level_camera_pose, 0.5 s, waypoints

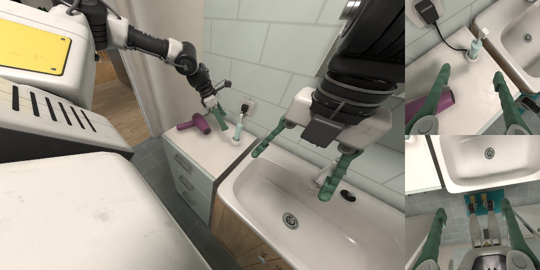R 181 251 158, 0 100 0, 71 0 -70, 124. L 106 415 542, 50 87 -4, -5 -2 -100, 100. Camera 576, 0 69 72, 100 0 0
R545563289500600500571500430124 L527604385550587496495498400100

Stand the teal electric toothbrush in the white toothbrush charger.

done
